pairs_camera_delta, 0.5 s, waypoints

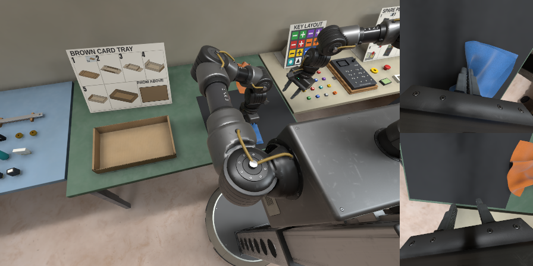R 445 -201 937, -13 49 86, -57 -75 35, 45. L 229 -37 956, -1 59 81, 26 79 -56, 3. Base. Camera 1606, 4 -48 -88

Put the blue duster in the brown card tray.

R: position x=+0 y=+0 z=+0 rotation rx=-0.2 ry=+0.0 rz=+0.2 | L: position x=+1 y=-2 z=-7 rotation rx=-0.1 ry=+0.0 rz=+0.0 grip=+1 | base forward=+0 left=+0 turn_left=+0.0
